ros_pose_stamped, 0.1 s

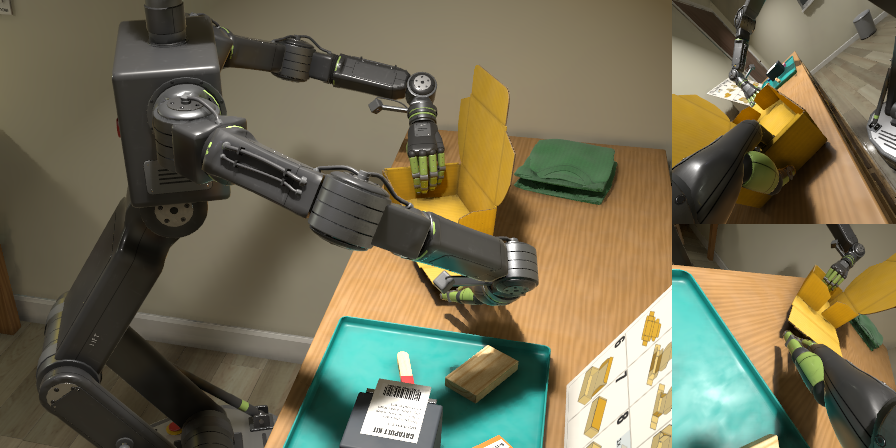R 481 -326 841, 0 -1 -100, 3 100 -1, 28, tips 56 104 74, 26 140 101, 4 153 102, -18 145 97, -40 123 85. L 507 156 868, 0 -29 -96, 23 93 -28, 3, tips 16 -37 124, 17 -56 125, 4 -54 125, -12 -52 119, -26 -52 109. Base. Camera 67 -1422 1732, 14 85 -50, 98 -17 -2
right_pose: {position: {x: 0.4810, y: -0.3259, z: 0.8412}, orientation: {x: -0.017, y: -1.000, z: 0.007, w: 0.002}}
right_gripper: {position: 0.0282}
right_thumb: {thumb_x: 0.0558, thumb_y: 0.1037, thumb_z: 0.0744}
right_index: {index_x: 0.0263, index_y: 0.1404, index_z: 0.1008}
right_middle: {middle_x: 0.0044, middle_y: 0.1534, middle_z: 0.1023}
right_ring: {ring_x: -0.0181, ring_y: 0.1452, ring_z: 0.0975}
right_little: {little_x: -0.0398, little_y: 0.1228, little_z: 0.0851}
left_pose: {position: {x: 0.5072, y: 0.1556, z: 0.8678}, orientation: {x: 0.117, y: 0.982, z: -0.144, w: 0.018}}
left_gripper: {position: 0.0028}
left_thumb: {thumb_x: 0.0160, thumb_y: -0.0374, thumb_z: 0.1236}
left_index: {index_x: 0.0174, index_y: -0.0562, index_z: 0.1251}
left_middle: {middle_x: 0.0043, middle_y: -0.0542, middle_z: 0.1249}
left_ring: {ring_x: -0.0123, ring_y: -0.0518, ring_z: 0.1192}
left_little: {little_x: -0.0262, little_y: -0.0516, little_z: 0.1089}
base: {forward: 0.0000, left: 0.0000, turn_left: 0.000}

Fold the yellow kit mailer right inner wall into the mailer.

right_pose: {position: {x: 0.4809, y: -0.3242, z: 0.8450}, orientation: {x: -0.017, y: -1.000, z: -0.005, w: -0.001}}
right_gripper: {position: 0.0283}
right_thumb: {thumb_x: 0.0549, thumb_y: 0.1039, thumb_z: 0.0743}
right_index: {index_x: 0.0266, index_y: 0.1433, index_z: 0.0970}
right_middle: {middle_x: 0.0043, middle_y: 0.1529, middle_z: 0.1017}
right_ring: {ring_x: -0.0181, ring_y: 0.1451, ring_z: 0.0975}
right_little: {little_x: -0.0400, little_y: 0.1232, little_z: 0.0847}
left_pose: {position: {x: 0.5074, y: 0.1534, z: 0.8616}, orientation: {x: 0.117, y: 0.986, z: -0.119, w: 0.014}}
left_gripper: {position: 0.0000}
left_thumb: {thumb_x: 0.0134, thumb_y: -0.0595, thumb_z: 0.1146}
left_index: {index_x: 0.0199, index_y: -0.0356, index_z: 0.1159}
left_middle: {middle_x: 0.0047, middle_y: -0.0468, middle_z: 0.1212}
left_ring: {ring_x: -0.0114, ring_y: -0.0460, ring_z: 0.1161}
left_little: {little_x: -0.0272, little_y: -0.0516, little_z: 0.1089}
